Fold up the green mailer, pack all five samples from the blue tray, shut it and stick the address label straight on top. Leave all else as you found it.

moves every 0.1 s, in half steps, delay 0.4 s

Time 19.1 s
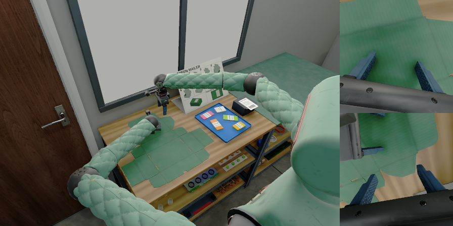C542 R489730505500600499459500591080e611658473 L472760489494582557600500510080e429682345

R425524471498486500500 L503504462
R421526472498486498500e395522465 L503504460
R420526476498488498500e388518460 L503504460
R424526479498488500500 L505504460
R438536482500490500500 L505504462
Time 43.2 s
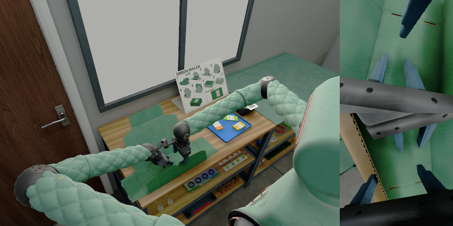C542 R516748426498600502444497583081e629664474 L502760429550579535557500418033e410649324

R517458476
R507484491
hold
hold
hold
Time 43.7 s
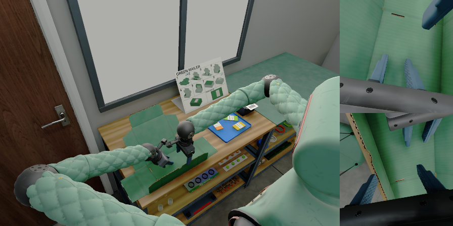C542 R521740421498600503445496583080e632661474 L502760429550579535557500418033e410649324

hold
R502498496
hold
hold
hold
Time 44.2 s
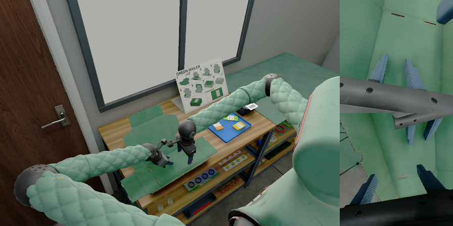C542 R522738420498600503444496583080e633660474 L502760429550579535557500418033e410649324

R540494487488498515460e571500499
R579490477476498529460e646494492
R599486478472498535460e682500478
R597484480472498535460e682506462
R590492487474498535460e675504449
R589504495474498533460
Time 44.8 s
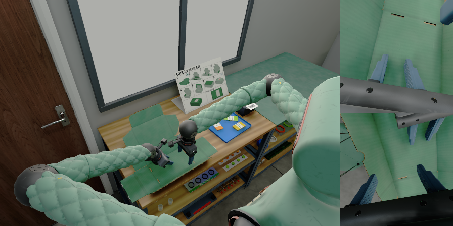C542 R524738419494600500444497583080e639660474 L502760429551579535557500418033e410649324

R584520504476500529500
R581532512478500528500
R564544518483500522500
R542550517488500517500
R510552515493500511500
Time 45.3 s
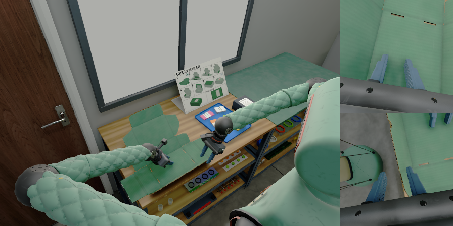C542 R550737415464590475443500582040e688660463 L502760429550579535557500418034e410649324

R484548516
R476530513
R480508512e474506517
R480486516
R471472527
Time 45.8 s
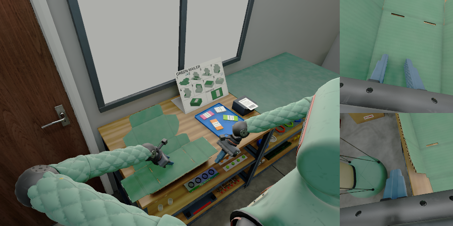C542 R564749420447577463443501582000e710661450 L502760429550579535557500418034e410649324

R458470527
R445474523
R437484524
R434496528e434514532
R434508516e428518531
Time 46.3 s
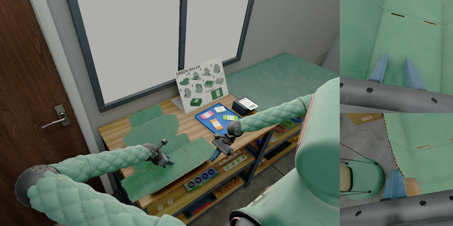C542 R557751425447576463443501582000e704662454 L502760429550579535557500418034e410649324

R432516494e424524529
R441514469e431526524
R454508450e441520519
R469502444e454520513
R480500447e465518508
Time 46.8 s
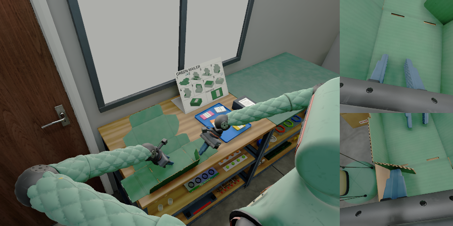C542 R541749432448577463443501582000e689665461 L502760429550579535557500418034e410649324

R497476471e490502503
R512438499e514472502
R518420534
R516420564
R515440589502500502500
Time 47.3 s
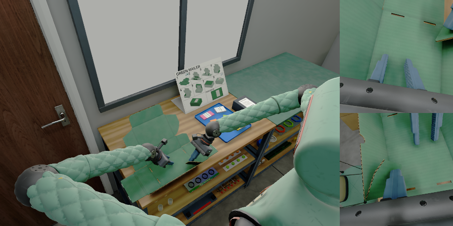C542 R530751421447577463443501582000e676670465 L502760429550579535557500418034e410649324

R520468603504502502500
R522490614504502502500
R524500614506502503500e515496494
R514510615504502502500e496500501
R498518615e475514509
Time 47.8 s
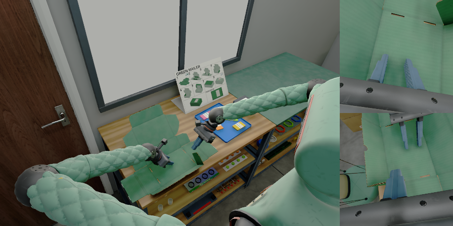C542 R534734433447576464443499582000e685661464 L502760429550579535557500418034e410649324

R481532608500500500500e449524518
R470544597498498498500
R461552588497498496500
R456554577497500496500
R455552537498500498500e423534517
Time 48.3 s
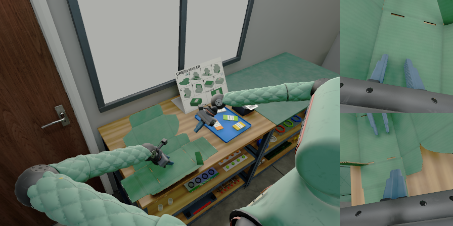C542 R538735466445576466444496583000e689660462 L502760429550579535557500418034e410649324

R457556491
R464548461
R476536451
R489514458
R500496470
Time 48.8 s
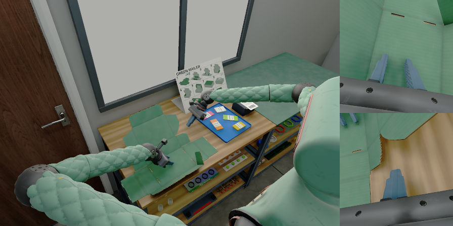C542 R527749487447576463443501582000e671668467 L502760429550579535557500418034e410649324

R507476473
R511462463
R508458451e508480503
R501460440502502502500
R500468432507502505500
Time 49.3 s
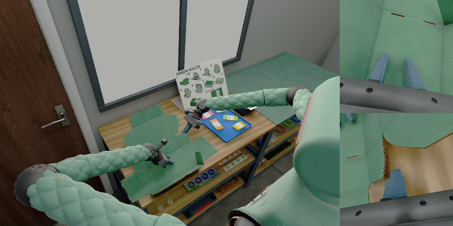C542 R522757478447576463443500582000e668672467 L502760429550579535557500418034e410649324

R507484430511504507500
R499498429509504507500
R483506427505502505500e479506506
R461512443
R440514462
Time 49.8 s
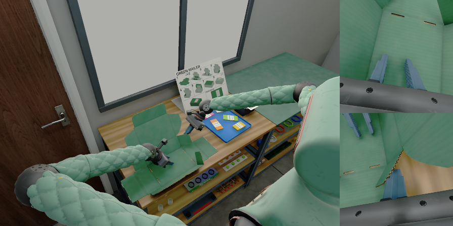C542 R524748465445576466444497583000e674666467 L502760429550579535557500418034e410649324

R438514480
R444508495
R475476509500504496500e465492510
R508434515499510492500e499464508
R546412504496520483500e528440505
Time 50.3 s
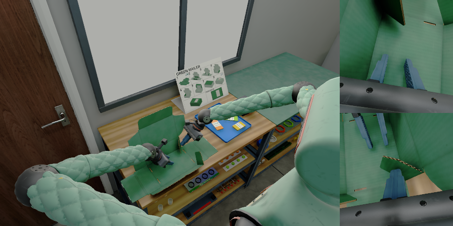C542 R517750449442576471446491584000e669668468 L502760429550579535557500418034e410649324

R577414483493532471500e542434501
R585434484492542467500e543448495
R583458498488548464500e535460494
R579482512486550464500e525470495
R574494521488552466500
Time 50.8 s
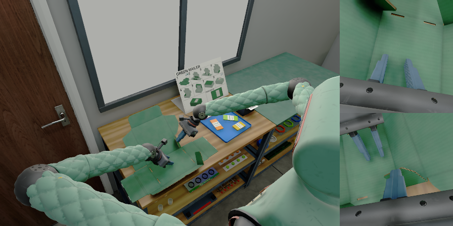C542 R514740451445579474453496588000e667661470 L502760429550579535557500418034e410649324

R572500525488554468500
R570510523488554468500
R562522520490556471500
R552536516491556471500e492502503
R541556511495556473500e479508507
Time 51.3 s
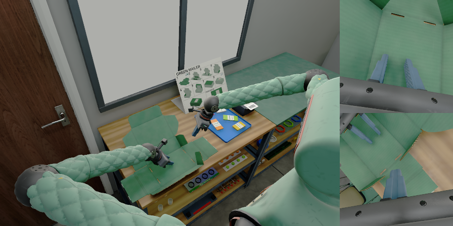C542 R537730452464592486498514599000e679649468 L502760429550579535557500418034e410649324

R529572508499556476500
R518588500503556476500
R510594497505556478500
R504566497504540486500
R500524498503516494500
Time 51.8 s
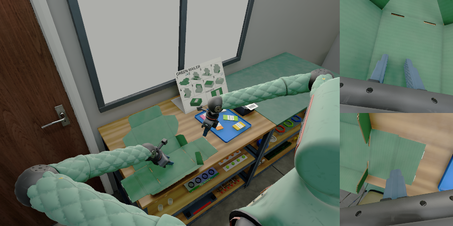C542 R553739457484598492553516583000e682649466 L502760429550579535557500418034e410649324

hold
hold
hold
hold
hold
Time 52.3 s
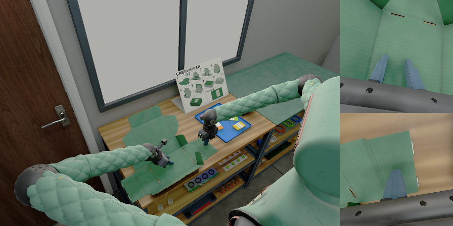C542 R556757457497600497583504556000e675657468 L502760429550579535557500418034e410649324

R496496498
hold
hold
R500498498500498500540
R502500500500498500540
R502504500500500500540
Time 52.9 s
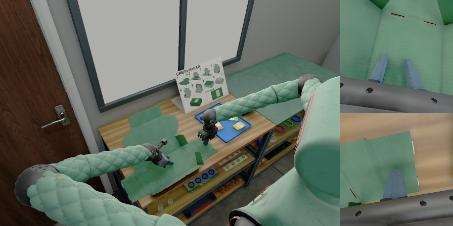C542 R555757457497600498582504557000e674657468 L502760429550579535557500418034e410649324

R500508500500500500540e487502504
R500510498500500500540
R500510498502500500533
R500512498
R500512498
hold
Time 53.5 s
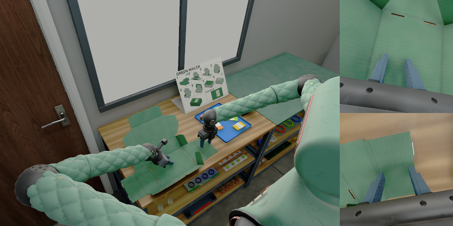C542 R556759458497600497582504557057e674657468 L502760429550579535557500418034e410649324

R499502496
R495502493
R491502493
R491500491
R493500489
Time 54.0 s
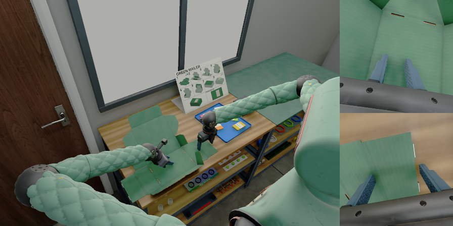C542 R556761458497600498582504557090e673658468 L502760429550579535557500418034e410649324

R495494491
R495486491
R493476491
R489468489
R486460486e485486506
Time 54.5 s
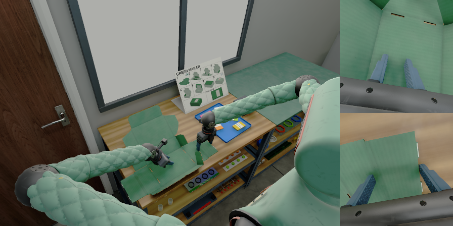C542 R554761457497600498582503557090e672659469 L502760429550579535557500418034e410649324

R486460486
R502486496
R519520508
R519532510498500502500
R509530505
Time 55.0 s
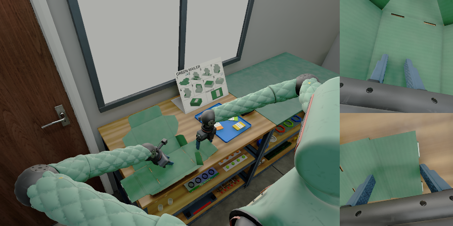C542 R553756456498600499582503557091e671656469 L502760428550579535557500418034e410649324

R498520498
R493510493
R489502491
R489494491
R491480491497500506500
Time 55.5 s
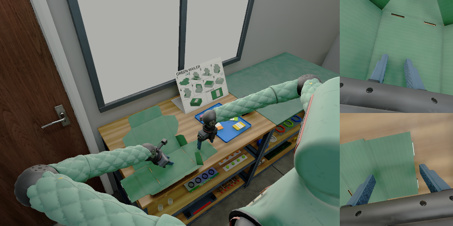C542 R555759457497600498582504557090e674658468 L502760428550579535557500418034e410649324

R489464489493500511500e506492499
R486456486492500513500e504484500
R482456486493500511500e504490500
R480460485491500511500
R482466486493500511500
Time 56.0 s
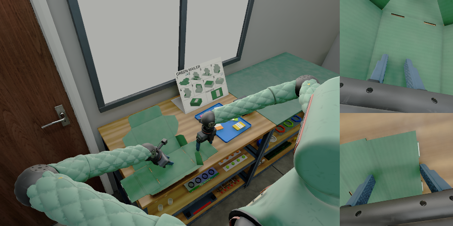C542 R554760456496600497582505557092e673658469 L502760428550579534557500418034e410649324

R484476486495500509500
R483484488495500505500
R489492491
hold
hold
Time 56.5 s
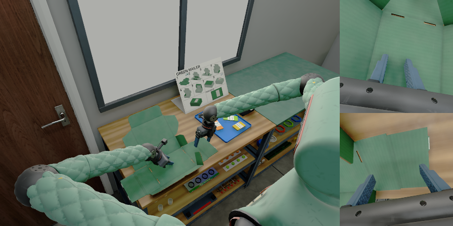C542 R549749452485598490581518556090e676655468 L502760428550579535557500418034e410649324

R500496498
R504498500502500498500
R521506511510500485500
R540518519517500476500
R542530521515502480500
R534540520509500489500e490504503
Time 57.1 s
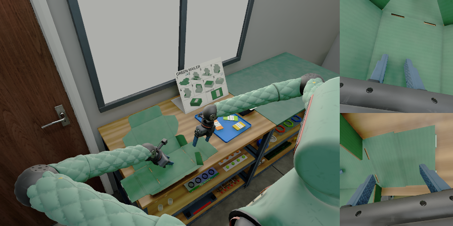C542 R547747451483598488580521556090e676656468 L502760428550579535557500418034e410649324

R519542510e488510503
R506536503
R500530498
R499522496
hold
